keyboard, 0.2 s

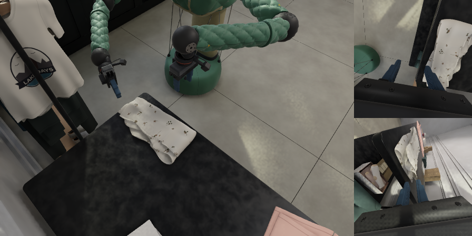R -249 807 655, 47 23 -86, 11 -97 -20, 18. L 35 697 623, 0 100 0, -67 0 -74, 62. Camera 1680, 1 84 55, 100 -2 0

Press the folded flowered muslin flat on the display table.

R> d8 r2 w5 e2 z6 L> a9 s3 q3
